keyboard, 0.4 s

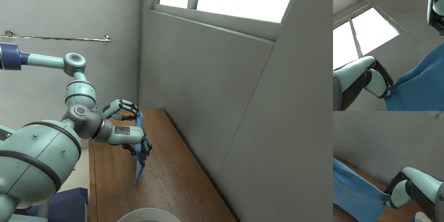R -36 408 382, 33 94 7, 92 -34 20, 4, tips 15 35 125, 21 53 126, 4 54 125, -12 47 122. L -84 410 593, 90 37 21, -36 93 -9, 4, tips 15 -35 125, 21 -54 125, 4 -54 126, -12 -48 122. Camera 548, 6 53 84, 99 -11 0

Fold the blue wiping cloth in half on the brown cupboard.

R> d57 r1 w13 x4 L> d50 f4 w13 x3
